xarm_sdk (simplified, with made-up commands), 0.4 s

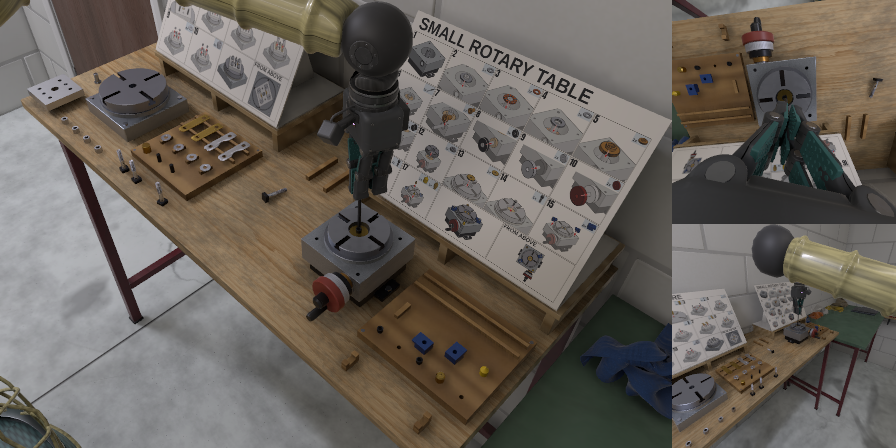R 725 -543 1048, 0 0 -100, 46 89 0, 4. Base. Camera 181 -946 1650, 53 45 -71, 65 -76 0
arm.set_servo_cartesian([724.6, -543.4, 1047.9, 179.9, -0.3, 152.6])
arm.set_gripper_position(30)
base.move(0.0, 0.0, 0.0)

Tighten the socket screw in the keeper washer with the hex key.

arm.set_servo_cartesian([725.8, -536.2, 1047.8, 179.9, -0.4, 184.5])
arm.set_gripper_position(0)
